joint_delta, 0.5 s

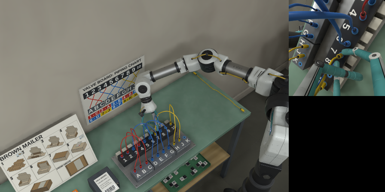R joints 86 26 -110 54 -60 81 -122, 586 -95 82, -31 23 -92, 74 -54 -39, 50, tips 0 54 155, 18 10 200, -17 10 200. Torso joints 398. Base. Camera 271 938 1565, 23 -63 -74, -95 -32 -2

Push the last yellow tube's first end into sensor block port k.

R563517495520459509523501i500500500m500500500 B500500500
